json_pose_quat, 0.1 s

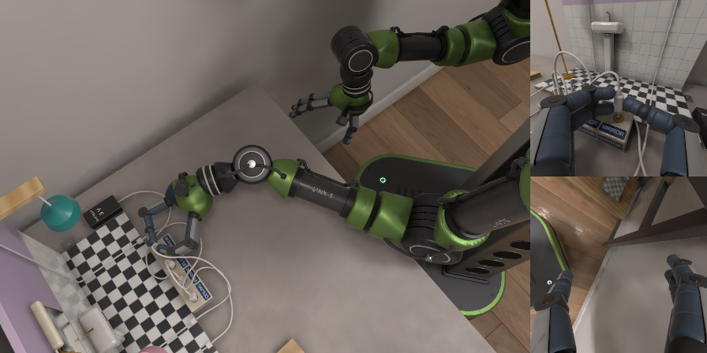R 375 -61 677, 43 18 -88, 90 -14 41, 126, tips 0 -75 146, 12 74 147, -12 74 147. L 630 337 834, 34 93 -13, 94 -35 -5, 8, tips 0 14 129, 12 -12 131, -12 -12 131. Camera 379 499 1684, 9 -37 -92, -98 -20 -2
{"right": {"position": [0.375, -0.061, 0.677], "rotation": [0.083, 0.721, 0.650, 0.227], "gripper": 0.126, "thumb": [0.000, -0.075, 0.146], "index": [0.012, 0.074, 0.147], "middle": [-0.012, 0.074, 0.147]}, "left": {"position": [0.630, 0.337, 0.834], "rotation": [0.391, -0.626, -0.414, -0.532], "gripper": 0.008, "thumb": [0.000, 0.014, 0.129], "index": [0.012, -0.012, 0.131], "middle": [-0.012, -0.012, 0.131]}}

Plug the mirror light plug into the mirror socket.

{"left": {"position": [0.630, 0.336, 0.828], "gripper": 0.005, "thumb": [0.000, 0.011, 0.128], "index": [0.012, -0.010, 0.130], "middle": [-0.012, -0.011, 0.130]}}
